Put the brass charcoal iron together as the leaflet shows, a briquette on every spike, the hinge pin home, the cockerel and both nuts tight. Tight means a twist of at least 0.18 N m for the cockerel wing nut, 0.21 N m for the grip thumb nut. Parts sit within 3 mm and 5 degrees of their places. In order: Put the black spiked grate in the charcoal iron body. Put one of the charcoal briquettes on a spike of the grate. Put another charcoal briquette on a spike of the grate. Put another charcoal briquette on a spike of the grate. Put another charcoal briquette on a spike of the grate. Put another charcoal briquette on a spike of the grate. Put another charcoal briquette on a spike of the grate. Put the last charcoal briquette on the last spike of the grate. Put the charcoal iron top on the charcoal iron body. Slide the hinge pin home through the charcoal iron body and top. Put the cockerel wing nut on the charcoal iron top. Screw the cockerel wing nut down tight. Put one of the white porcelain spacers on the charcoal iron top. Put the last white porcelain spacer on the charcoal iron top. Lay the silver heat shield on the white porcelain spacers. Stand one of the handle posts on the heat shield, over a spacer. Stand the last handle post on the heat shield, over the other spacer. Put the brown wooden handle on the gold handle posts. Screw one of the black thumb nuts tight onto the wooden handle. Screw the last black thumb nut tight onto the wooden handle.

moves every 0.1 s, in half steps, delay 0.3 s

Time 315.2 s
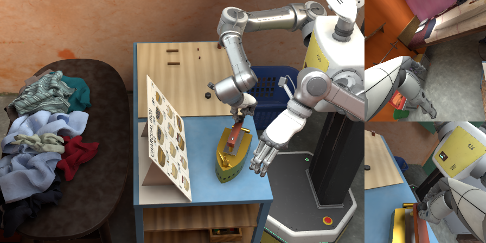C545 R565817567500600500579500561010t516532634i518569635m507548568r489547560e556755633 L566745457500600500572500570104t509510633i525388635m507387635r489387631e665734470

Rt506522493
R509500498500502500500t503512497i500487496
R520502492500508502500t501501500i501499500
R534504490500510502500t500499500i501501500
R543502498e500498498
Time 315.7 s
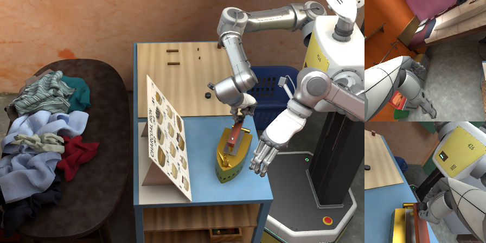C545 R565817567500600500579500561010t516532634i517569635m507548568r489547560e556755633 L566745457500600500572500570104t509510633i525388635m507387635r489387631e665734470

R531498510t500502499i500503500e499492506
R501498516t500501499
R480500520t500498499i501505500
R472498527t499497499i499507500m500499505r500498505
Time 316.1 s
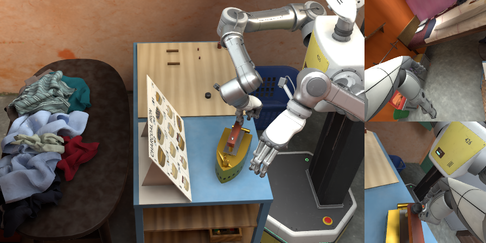C545 R571818566499600500582501557014t515529634i518569635m507548568r489547560e556755633 L566745457500600500572500570104t509510633i525388635m507387635r489387631e665734470

R476498538t500499499m500498508r500497507
R490498543i498503500m500498508r500497507
R483498523t501506500m499500506r500499506
R453498481t501508500m499501504e513510466
